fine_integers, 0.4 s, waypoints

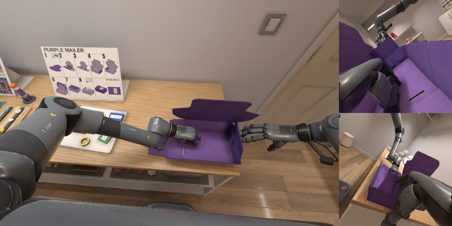R 397 -331 957, 7 25 -97, 24 94 25, 96, tips 17 -13 122, 29 104 124, 6 108 124, -18 107 121. L 436 -97 833, 1 -48 -88, -2 88 -48, 0, tips 23 -44 81, 24 -50 125, 6 -44 75, -13 -40 67. Base. Camera 122 6 1503, 59 5 -81, 8 -100 0
39748,-33081,95670,3794,30579,3953,9600,1688,-1258,12198,2885,10401,12414,560,10756,12409,-1799,10687,12061,43624,-9659,83310,-288,30422,-7772,0,2335,-4374,8055,2371,-4986,12462,560,-4357,7543,-1311,-4039,6708,0,0,0

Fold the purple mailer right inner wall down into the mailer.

40017,-32506,95708,3486,30715,3754,9579,1699,-1253,12188,2941,11002,12198,560,10753,12473,-1785,10704,12057,43547,-9515,82735,-292,30460,-7643,0,2339,-4412,8049,2372,-4992,12364,560,-4356,7534,-1303,-4040,6699,1,2,5
